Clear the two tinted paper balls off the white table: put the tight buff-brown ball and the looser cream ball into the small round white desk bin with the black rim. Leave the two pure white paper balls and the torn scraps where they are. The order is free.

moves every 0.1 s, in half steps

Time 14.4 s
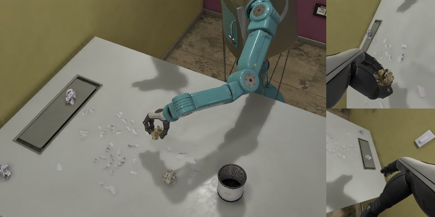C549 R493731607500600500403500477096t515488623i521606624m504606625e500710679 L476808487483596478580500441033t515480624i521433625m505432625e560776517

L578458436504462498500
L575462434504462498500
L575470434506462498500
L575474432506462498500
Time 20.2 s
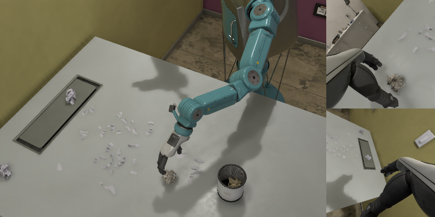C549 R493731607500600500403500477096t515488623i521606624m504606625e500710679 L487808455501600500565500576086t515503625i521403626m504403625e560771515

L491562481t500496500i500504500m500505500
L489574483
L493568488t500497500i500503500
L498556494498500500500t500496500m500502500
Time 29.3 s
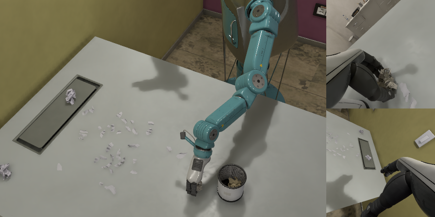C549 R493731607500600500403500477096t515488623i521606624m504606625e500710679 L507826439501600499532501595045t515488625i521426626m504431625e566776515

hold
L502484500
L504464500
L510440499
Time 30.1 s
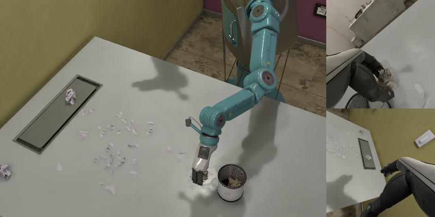C549 R493731607500600500403500477096t515488623i521606624m504606625e500710679 L514805438501600499532501595043t515488624i521427626m504432625e574770511

L575430489
L587448486
L593466485t500493500i500504499m500504499
L583488490e594420497
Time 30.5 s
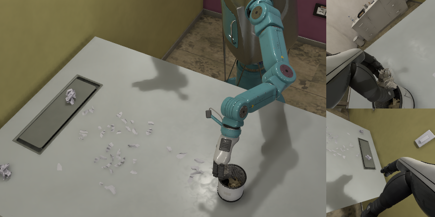C549 R493731607500600500403500477096t515488623i521606624m504606625e500710679 L531793435501600499532501595042t515487624i521428626m504433625e591761508

L562504496
L536506499
Lt500494500i499504500m500504500
hold
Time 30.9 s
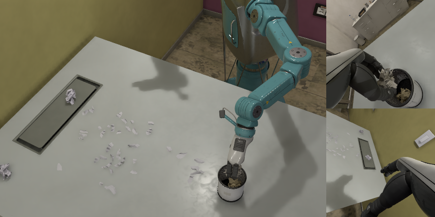C549 R493731607500600500403500477096t515488623i521606624m504606625e500710679 L540794435501600499532500595039t515486624i521429625m504434625e601746509

hold
L500522500
L498544500
L498548500
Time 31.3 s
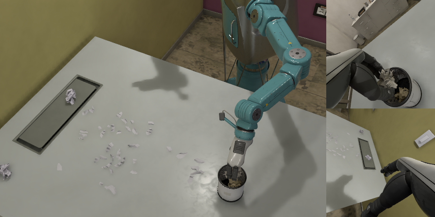C549 R493731607500600500403500477096t515488623i521606624m504606625e500710679 L540798435501600500532500595038t515486625i521430626m504435626e600747509

L498536502
L500520502
hold
L500502500
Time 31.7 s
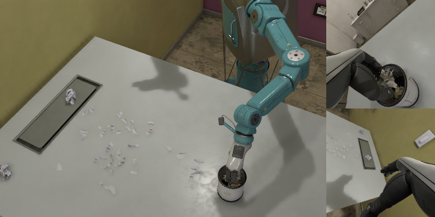C549 R493731607500600500403500477096t515488623i521606624m504606625e500710679 L540803435501600499532500595038t515485625i521430626m504435626e600748509

hold
Lt499496499i500501499m500502499
L500502500t500499500i500501500m500501500
Lt500501500i500499500m500499500
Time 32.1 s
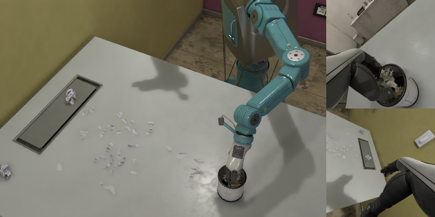C549 R493731607500600500403500477096t515488623i521606624m504606625e500710679 L540804435501600500532500595039t515486625i521430625m504434626e600748509

Lt500501500i500499500m500498500
L500498500t500502500i500498500m500498500
Lt500503500i500497500m500497500
Lt500505500i500493500m500493500
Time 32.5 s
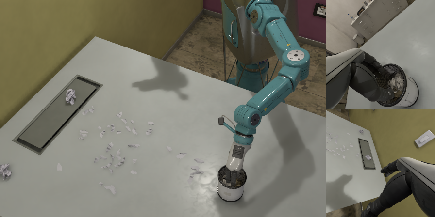C549 R493731607500600500403500477096t515488623i521606624m504606625e500710679 L540803435501600500532500595045t515489625i521427625m504431626e600748509

Lt500502500i500493500m500489499
Lt500498500
L500496500t500498500i500497500m500494500
L500480502t500504500i500493500m500492500
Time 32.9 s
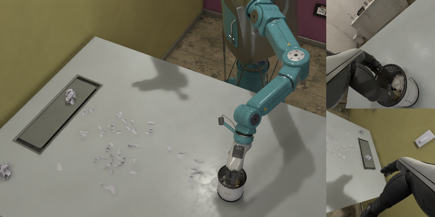C549 R493731607500600500403500477096t515488623i521606624m504606625e500710679 L540803435501600500532500595053t515489625i521420625m504421626e600748509

L500462506t500510500i500488500m500487500
L499440518t500514500i500485500m500485500
L496428532t500509500
L495426548
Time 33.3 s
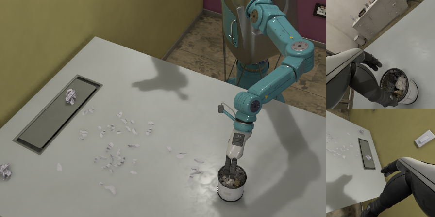C549 R493731607500600500403500477096t515488623i521606624m504606625e500710679 L539790440501600499532501595082t515502625i521405626m504405626e603739510

L496434558
L495444567
L493452573
L493464567
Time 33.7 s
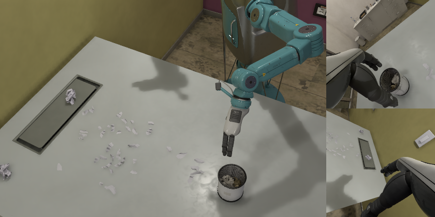C549 R493731607500600500403500477096t515488623i521606624m504606625e500710679 L538778454501600499532501595083t515502625i521404626m504404626e608727515

L494476553
L496488528
hold
L498500502
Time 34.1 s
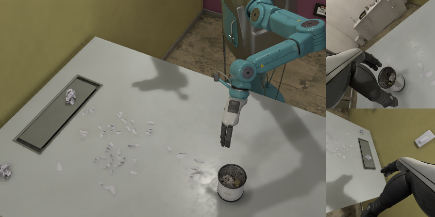C549 R493731607500600500403500477096t515488623i521606624m504606625e500710679 L537776460501600499532500595083t515502625i521404626m504404626e611723517

hold
L500500500
hold
hold
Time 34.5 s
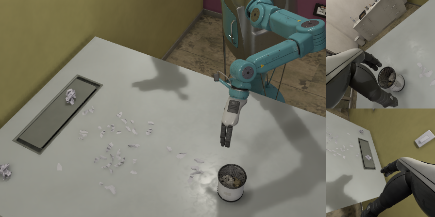C549 R493731607500600500403500477096t515488623i521606624m504606625e500710679 L537776460501600500532500595083t515502625i521404626m504404626e611723517

hold
hold
hold
hold
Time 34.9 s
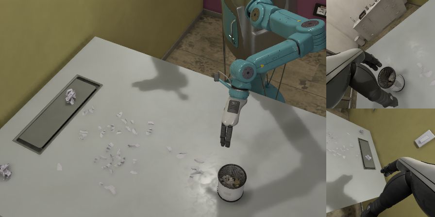C549 R493731607500600500403500477096t515488623i521606624m504606625e500710679 L537776460501600500532500595083t515502625i521404626m504404626e611723517

done
